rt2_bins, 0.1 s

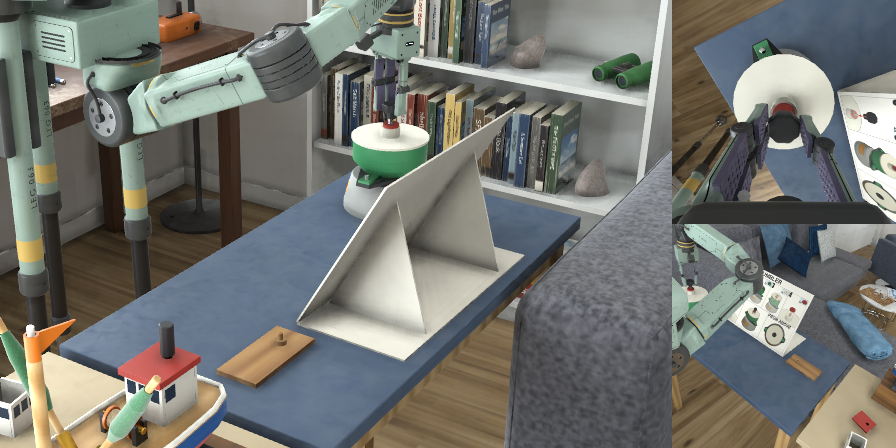R 559 350 206, 0 0 -100, 92 -39 0, 33. Base. Camera 1509 -1378 862, -48 77 -42, 85 53 1

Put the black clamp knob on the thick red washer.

0 128 128 126 128 128 128 255 128 128 128
